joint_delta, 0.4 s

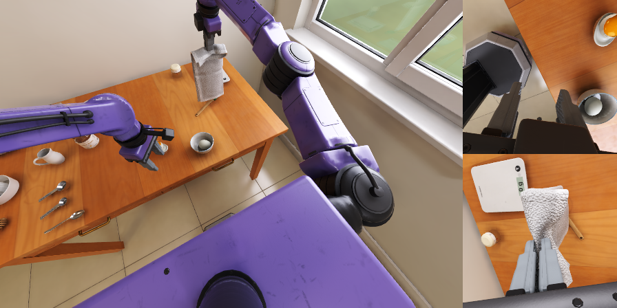R joints 101 18 103 31 42 108 68, 735 -266 1061, 32 -1 -95, -95 0 -32, 7. L joints 142 20 44 115 -29 -68 134, 418 80 942, 0 0 -100, 81 -58 0, 47. Torso joints 691. Camera 108 -31 1389, 42 -23 -88, -47 -88 0

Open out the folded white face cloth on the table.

R500501500502500500501498
